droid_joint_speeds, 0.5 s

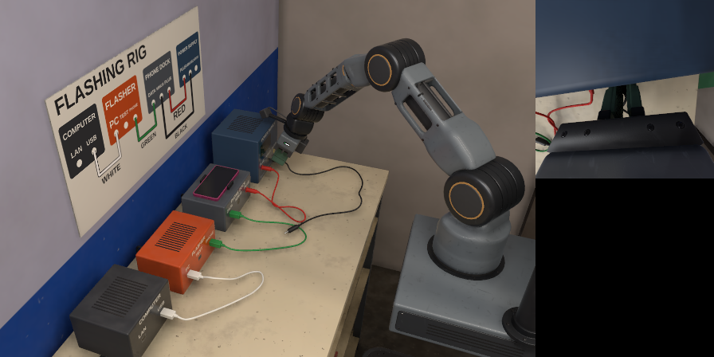R joints 33 50 84 27 28 -55, 580 -286 52, 40 0 -92, 0 -100 0, 10. Torso joints 497. Base. Camera 161 939 871, 29 -77 -57, -94 -35 0

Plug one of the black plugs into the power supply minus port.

[-0.01, 0.03, -0.05, -0.03, 0.02, 0.04, 1.00, 0.000, 0.000, 0.000, 0.000]
